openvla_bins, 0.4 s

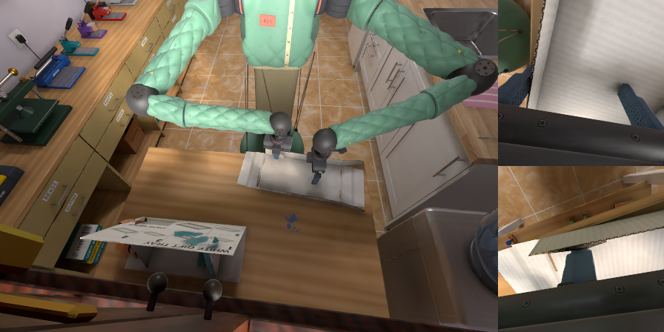R 122 -44 1014, 5 53 85, 97 18 -17, 0. L 278 15 977, 6 49 87, -10 87 -48, 110. Base. Camera 868, -5 -53 -85

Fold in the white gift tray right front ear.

127 127 126 128 128 128 1 128 128 128 128 128 128 255 128 128 128
